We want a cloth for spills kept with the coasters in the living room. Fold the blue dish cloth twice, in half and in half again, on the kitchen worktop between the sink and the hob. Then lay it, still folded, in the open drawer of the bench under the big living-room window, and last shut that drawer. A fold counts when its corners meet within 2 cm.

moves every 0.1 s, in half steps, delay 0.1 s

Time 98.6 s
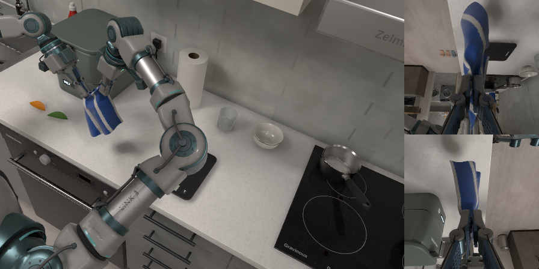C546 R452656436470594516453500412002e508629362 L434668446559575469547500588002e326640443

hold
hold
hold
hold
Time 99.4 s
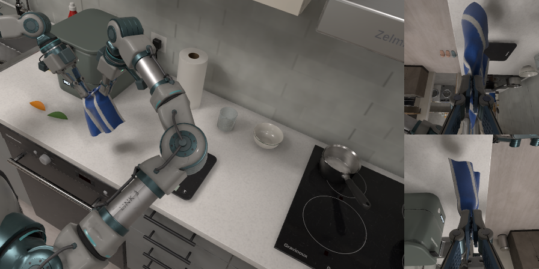C546 R452656436470594516453500412002e508629362 L434668446559575469547500588002e326640442

hold
hold
hold
hold
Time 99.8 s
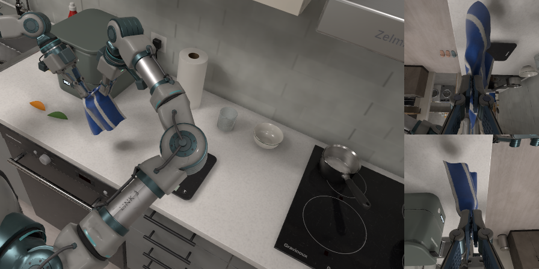C546 R452656436470594516453500412002e508629362 L434668446559575469547500588002e326640442

hold
hold
hold
hold
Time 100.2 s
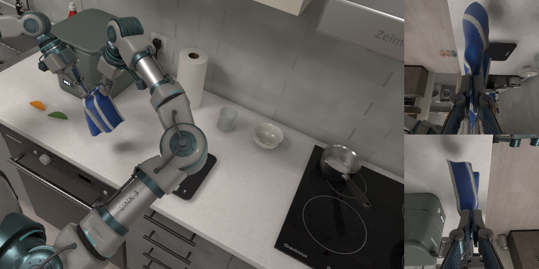C546 R452656436470594516453500412002e508629362 L434668446559575469547500588002e326640442

hold
hold
hold
hold
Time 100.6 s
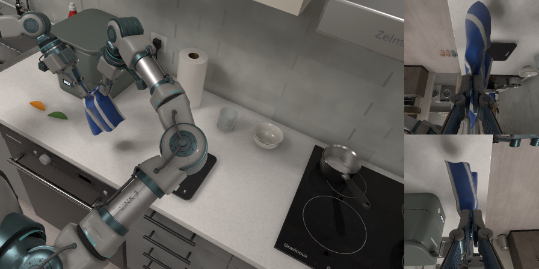C546 R452656436470594516453500412002e508629362 L434668446559575469547500588002e326640442

hold
hold
hold
hold
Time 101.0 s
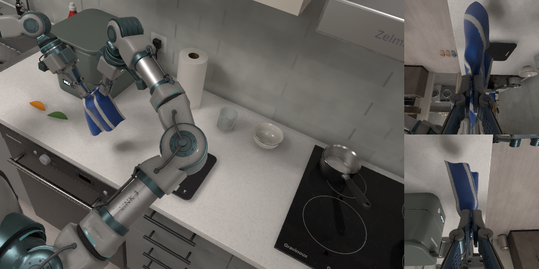C546 R452656436470594516453500412002e508629362 L434668446559575469547500588002e326640442

hold
hold
hold
hold
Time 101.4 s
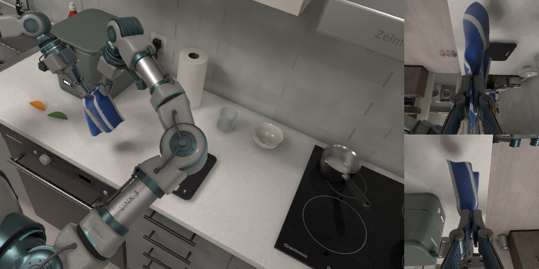C546 R452656436470594516453500412002e508629362 L434668446559575469547500588002e326640442

hold
hold
hold
hold
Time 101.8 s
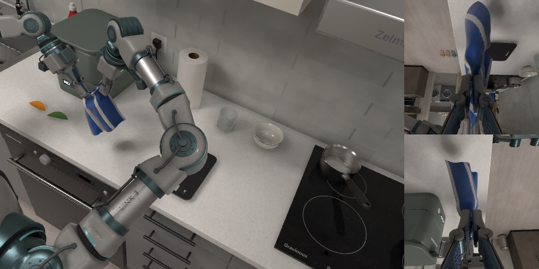C546 R452656436470594516453500412002e508629362 L434668446559575469547500588002e326640442

hold
L500500497501500501540
L500500497501500501540
L501498496501500501540
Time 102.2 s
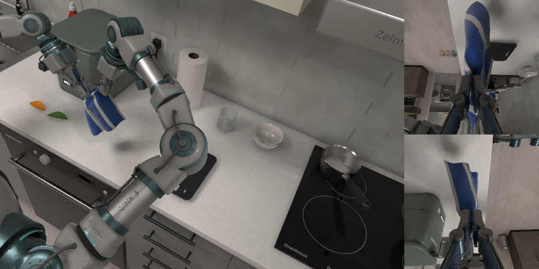C546 R452655436469594516453500412002e508629362 L434668446558575469547500588012e326640442

L501496496500500500530
L501496496500500500500
hold
L500496497
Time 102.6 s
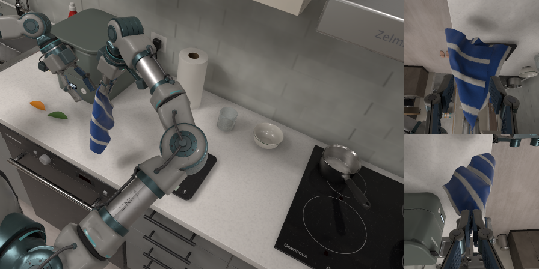C546 R452655436469594516453500412002e508629362 L434668446558575469547500588050e326640442

L490492502
L478488510499500499500e484502496
R500496497 L464496516497500494500e471514496
L457510520497500492500e463528496
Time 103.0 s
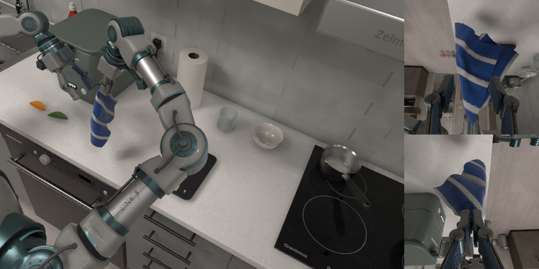C546 R452655436469594516453500412002e508629362 L431667448559574469547500588050e322641442

L465532517494500489500e466540499
L478550510491500486500e470546500
L486560506491500483500e473550500
L489560503492500485500
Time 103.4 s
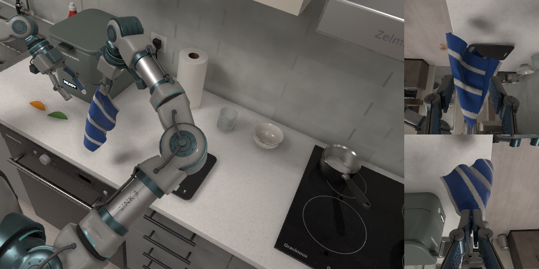C546 R452655436469594516453500412002e508629362 L424676451566567465547500588050e313650441

L487558505494500486500
L487556505494500486500
L490548502494500489500
L493534502494500492500
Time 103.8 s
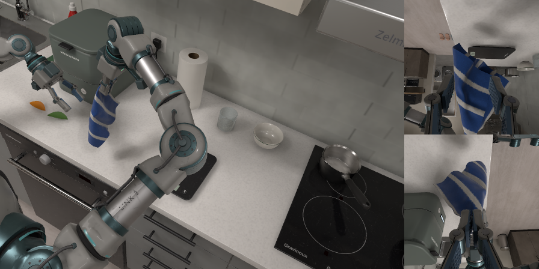C546 R452655436469594516453500412002e508629362 L421689453573557461547500588050e309660440

L497516500
hold
hold
hold
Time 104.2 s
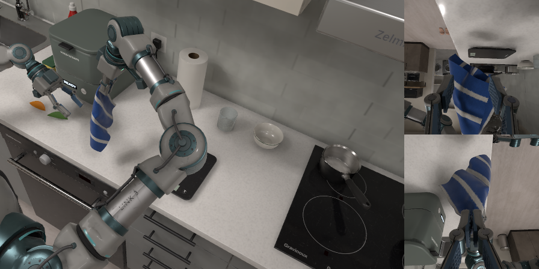C546 R452655436469594516453500412002e508629362 L420693453574554460547500588050e308662440

hold
hold
L503496494
hold
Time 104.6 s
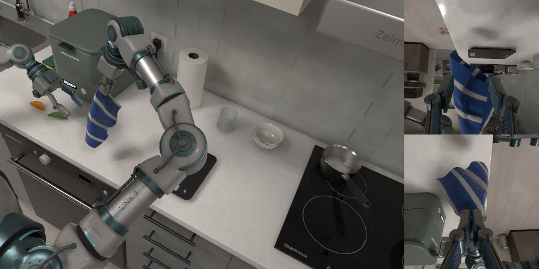C546 R452655436469594516453500412002e508629362 L420693453574554460547500588050e308662440

hold
hold
hold
hold
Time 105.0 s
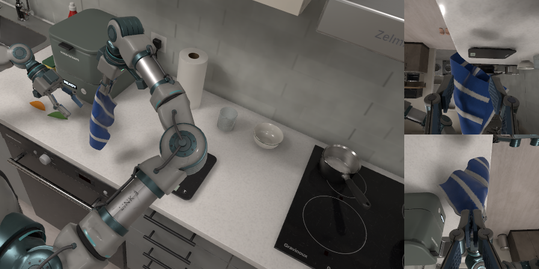C546 R452655436469594516453500412002e508629362 L421692453574554460547500588050e308662440

hold
hold
hold
hold
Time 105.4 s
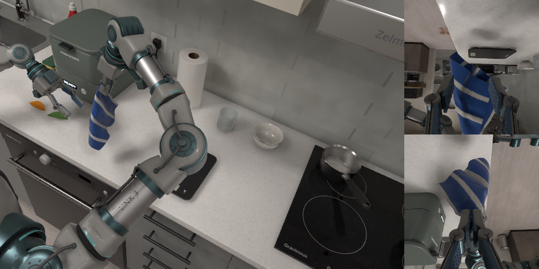C546 R452655436469594516453500412002e508629362 L421692453574554460547500588050e308662440

hold
hold
hold
hold
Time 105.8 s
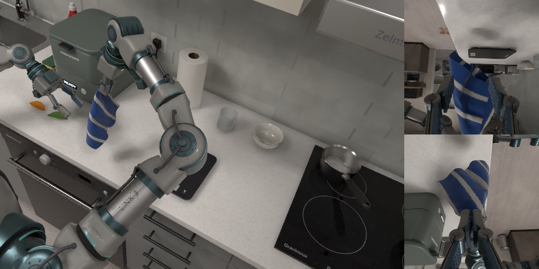C546 R452655436469594516453500412002e508629362 L421692453574554460547500588050e308662440

hold
hold
hold
hold
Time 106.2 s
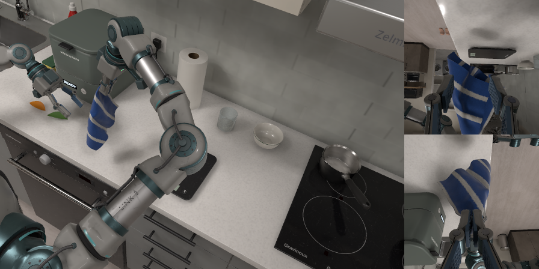C546 R452655436469594516453500412002e508629362 L421692453574554460547500588050e308662440

hold
hold
hold
hold
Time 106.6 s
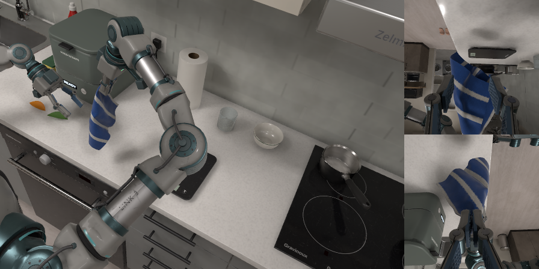C546 R452655436469594516453500412002e508629362 L421692453574554460547500588050e308662440

hold
hold
hold
hold
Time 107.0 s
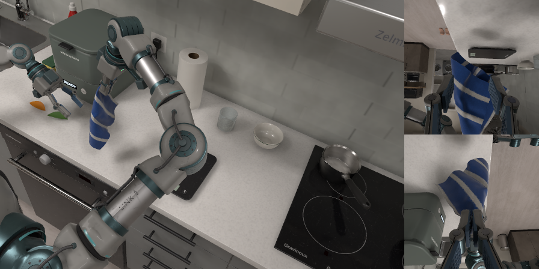C546 R452655436469594516453500412002e508629362 L421692453574554460547500588050e308662440

hold
hold
hold
hold
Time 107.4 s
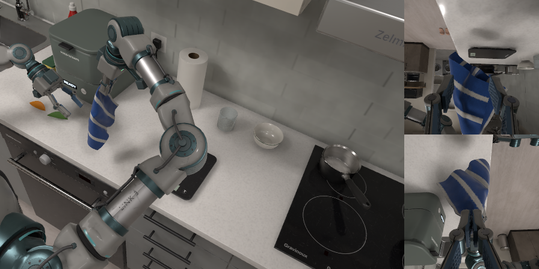C546 R452655436469594516453500412002e508629362 L421692453574554460547500588050e308662440

hold
hold
hold
hold
R501498496500494500500
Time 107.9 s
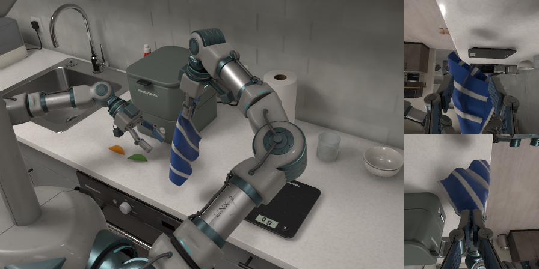C534 R483645482471594519443500418002e530619402 L454682502569554452557500582050e341651502

R501498496500486500500
R501498496501478498500
R499498494504472498500
R499498494504470498500
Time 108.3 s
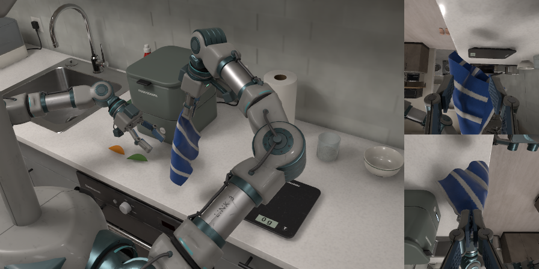C534 R483645482470594516454501411002e530621404 L454682502569554452557500582050e341651502

R499498494503468500500
R499498494503468500500
R502500494501470498500
R502498494502470497500e491502513
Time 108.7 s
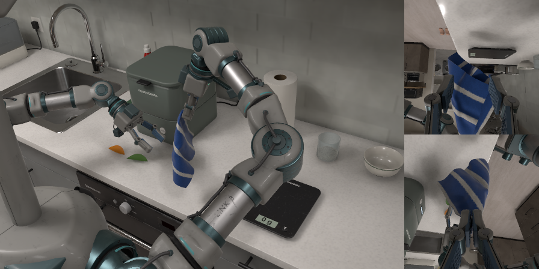C534 R483645482467594511476503403002e529623406 L454682502569554452557500582050e341651502

R499498494504468498500
R500498493503468500500
R502500494503470500500
R504500495504470498500
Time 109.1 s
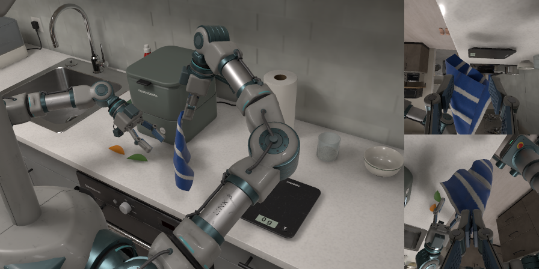C534 R483645481466594505499505400002e528624409 L454682502569554452557500582050e341651502

R501498496504470498500
R499498494501468498500
R499498494501468498500
R500498493504470498500e488500513
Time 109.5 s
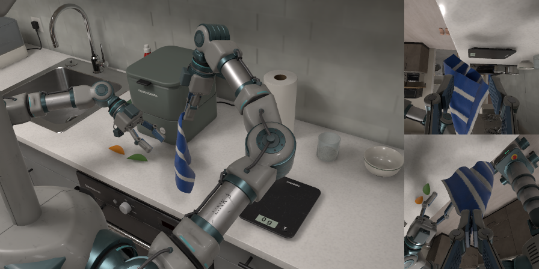C534 R484646481467594499523507403002e526625412 L454682502569554452557500582050e341651502

R502498494504470498500
R502498494503470500500
R500498493501468498500e483492513
R499498494502468497500e483484507
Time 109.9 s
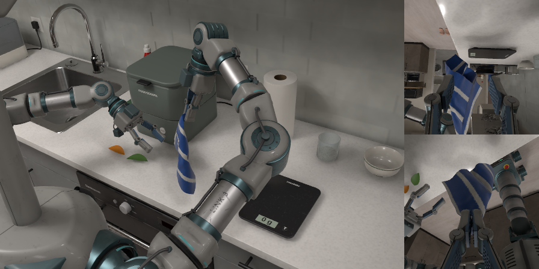C534 R484646480469595494544509411002e523625413 L454682502569554452557500582050e341651502

R501498496504470498500e484480506
R502498494503474500500e486482502
R502498494503480500500
R502498494503486500500
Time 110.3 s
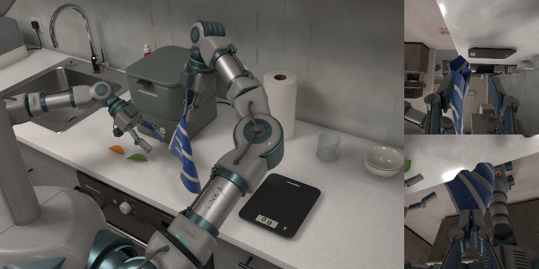C534 R484646480472595489562510422002e521621413 L454682502569554452557500582050e341651502

R501498496501490498500
R501498496500494500500
hold
hold
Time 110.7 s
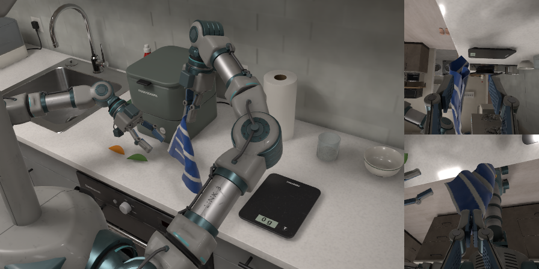C534 R484646480473595488567510426002e521621414 L454682503569554452557500582050e341651502

hold
hold
R502498497
hold
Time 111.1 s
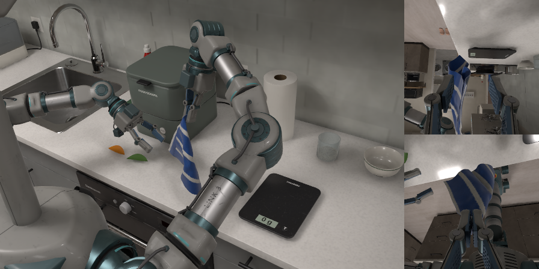C534 R484646480473595488567510426002e521621414 L454682502569554452557500582050e341651502

hold
hold
hold
hold
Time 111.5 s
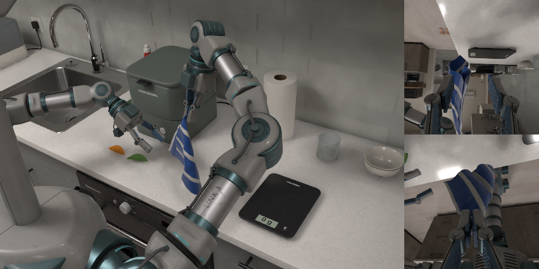C534 R484646480473595488567510426002e521621414 L454682502569554452557500582050e341651502

hold
hold
hold
hold
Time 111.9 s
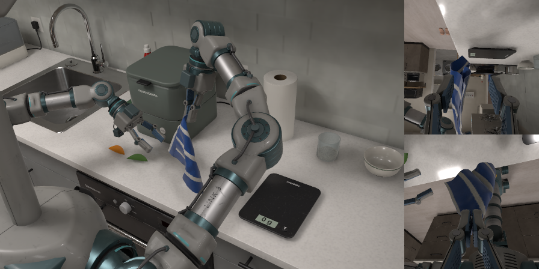C534 R484646480473595488567510426002e521621414 L454682502569554452557500582050e341651502

hold
hold
hold
hold
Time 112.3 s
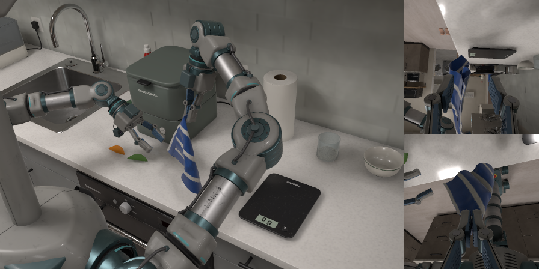C534 R484646480473595488567510426002e521621414 L454682502569554452557500582050e341651502

hold
L501504491500500497486
L503512482497500493500
L503520475494500491500e494514498
L504526471493500490500
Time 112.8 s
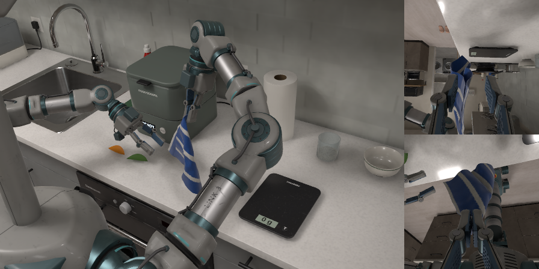C534 R484646480473595488567510426002e521621414 L454685500571550451557500582036e339653502

L505528469493500490500
L505528469493500490500
L503522475496500492500
L501514481496500495500
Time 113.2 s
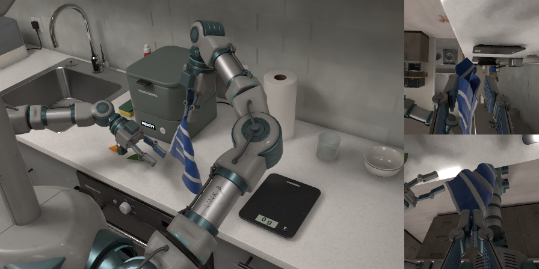C534 R484646480473595488567510426002e521621414 L455692494574543449557500582036e338658501

L501506488
hold
L501496496
hold
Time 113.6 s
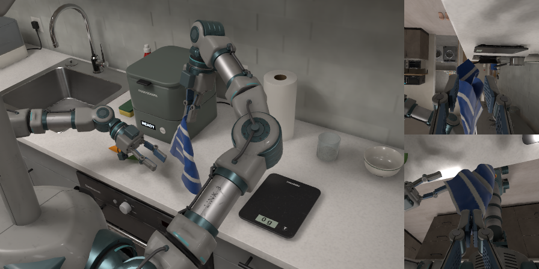C534 R484646480473595488567510426002e521621414 L455693493575541448557500582036e338659501

hold
R499496494505500494500 L500498500
R499496494509500487500 L499498502
R499498494516500482500 L497496500
R499498494518500478500 L497496500
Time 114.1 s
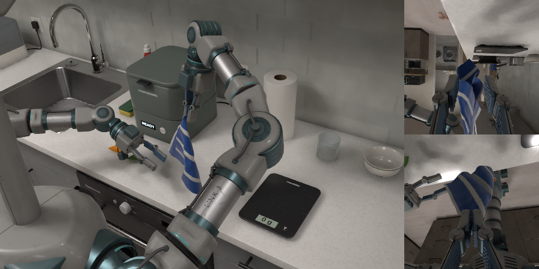C534 R484646480479597492568509427002e522619412 L455693493575541448557500582036e338659501

R497496493519502477500e500476483 L499496502
R497496493519502477500 L498496503
R499494494520500475500 L496496502
R498494496520500475500 L496496502502500501500
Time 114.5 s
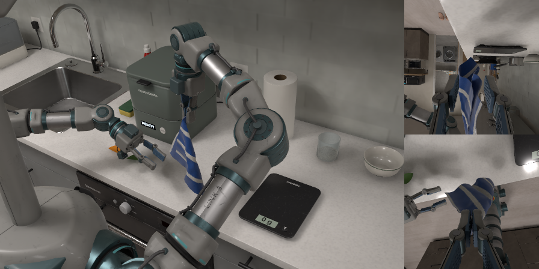C534 R484646479496600507568508427002e523614407 L454693495575541448557500582036e337660501

R496496495519502477500 L498498503
R497496493519502477500 L498496503
R499496494518502476500 L498496503
R499494494519502474500 L498496503
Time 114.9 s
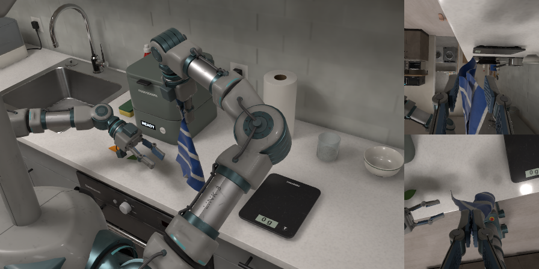C534 R483646479514597521569506428002e522610404 L454693496574542448557500582036e337660501

R497494493520500475500e490476490 L496498502
R497494493519500477500 L496498502502500501500
R497494493519502477500 L497496500
R498496496519502477500 L499496502
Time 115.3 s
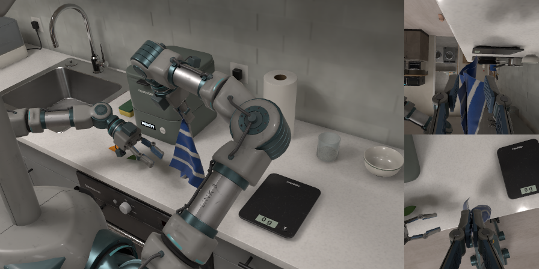C534 R482646478532588535569504428002e520605402 L453693497574543448557499582036e337659500

R498496496519502477500 L498498503
R496494495519502474500 L498498503
R496494492519500474500 L498496503500500503500
R496494492519500477500 L496496502
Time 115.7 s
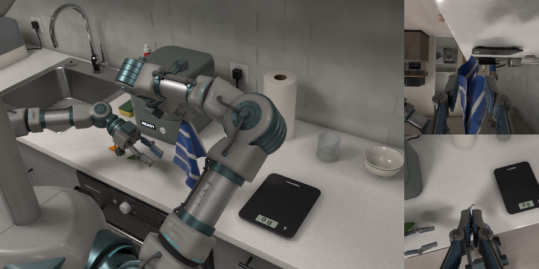C534 R482645478548575546568502427002e517601401 L452693498574543448557500582036e337659500

R499494494517502480500 L497496500
R498494496513502482500 L499498502
R498496496509500487500e482488504
R499496494506500492500
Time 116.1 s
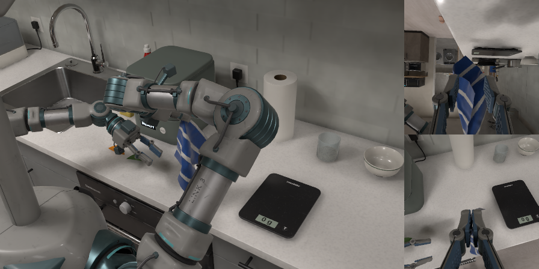C534 R481645478558561554568500427002e513599402 L452693499574544448557500582036e337659500

L500496497
R501498496501500498500
hold
hold
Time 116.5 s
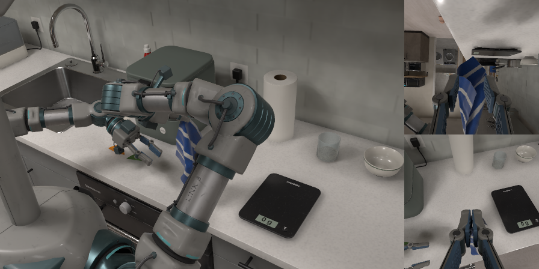C534 R481645477560559555568500427002e513598402 L451693499574544448557500582036e337659500

hold
hold
hold
hold
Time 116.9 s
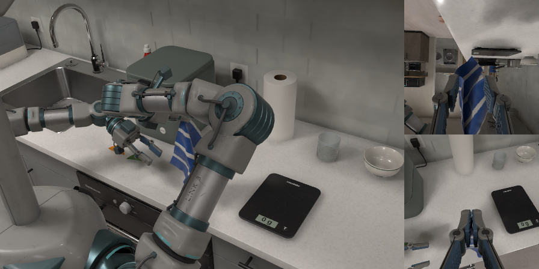C534 R481645477560559555568500427002e513598402 L451693499574544448557500582036e337659500

hold
hold
hold
hold
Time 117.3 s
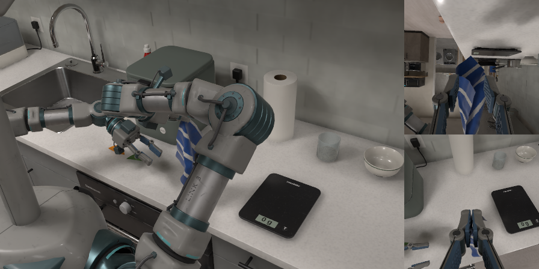C534 R481645477560559555568500427002e513598402 L451693499574544448557500582036e337659500

hold
hold
hold
hold
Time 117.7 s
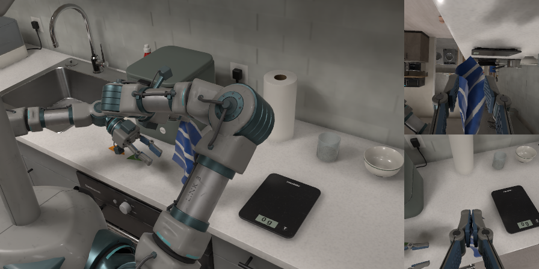C534 R481645477560559555568500427002e513598402 L451693499574544448557500582036e337659500

hold
hold
hold
hold
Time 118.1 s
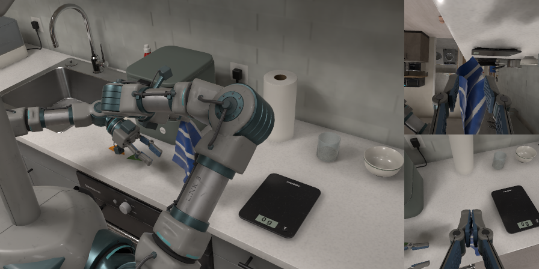C534 R481645477560559555568500427002e513598402 L451693499574544448557500582036e337659500

hold
hold
hold
hold
